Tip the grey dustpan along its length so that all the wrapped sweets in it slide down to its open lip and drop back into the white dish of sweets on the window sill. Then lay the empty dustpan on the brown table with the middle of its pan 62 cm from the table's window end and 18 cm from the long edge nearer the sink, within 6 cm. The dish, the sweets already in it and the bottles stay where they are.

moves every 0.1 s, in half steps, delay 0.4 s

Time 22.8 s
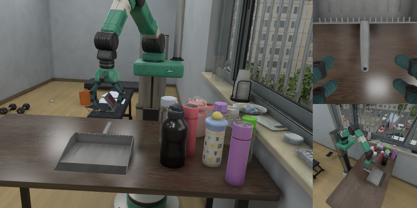C516 R453571502500600507400500501079t519452647i518547647m482547647r482453647e471461553

hold
hold
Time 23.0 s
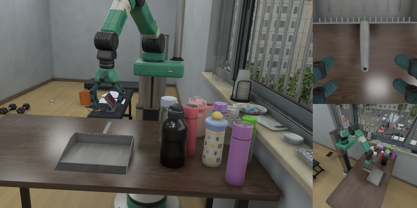C516 R453571502500600507400500501079t519452647i518547647m482547647r482453647e471461553

hold
hold
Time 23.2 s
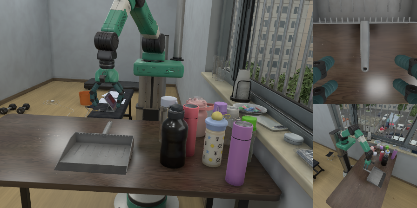C516 R453571502500600507400500501079t519452647i518547647m482547647r482453647e471461553

hold
hold
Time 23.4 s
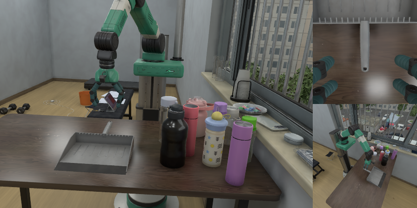C516 R453571502500600507400500501079t519452647i518547647m482547647r482453647e471461553

done
